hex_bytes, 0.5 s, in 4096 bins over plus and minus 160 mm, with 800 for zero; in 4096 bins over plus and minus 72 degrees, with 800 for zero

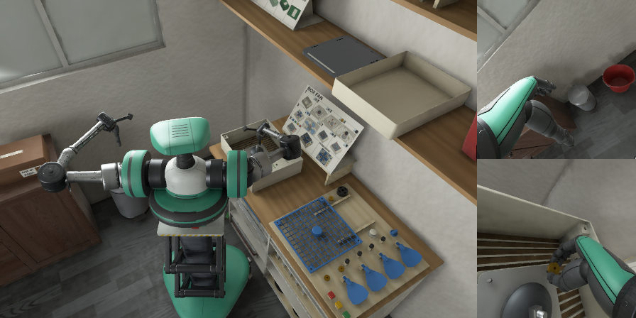R 123 1439 1442, -1 100 0, 13 0 99, 18, tips 15 29 124, 24 62 125, 6 63 125, -10 43 56, -22 42 51. L -614 1175 1210, 0 100 0, 42 0 -91, 96, tips 15 12 123, 21 -106 124, 4 -106 125, -13 -107 122, -28 -104 102. Base. Camera 2271, 0 74 67, 100 1 0

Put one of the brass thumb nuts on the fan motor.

7E780583C800800800F63800800800800800800800800800800800800800800800800800800800800800000800800800800800800800800800800800800800800800800800800
